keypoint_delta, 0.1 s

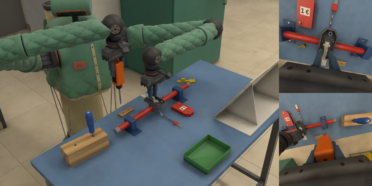R -125 670 1174, 0 100 1, -71 1 -71, 42. L 24 860 1266, 0 100 0, -71 0 -70, 21. Base. Camera 959, -3 56 83, 100 5 0

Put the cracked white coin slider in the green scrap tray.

R500499500492500493506500507 L500508501493499493507499507 B500500500
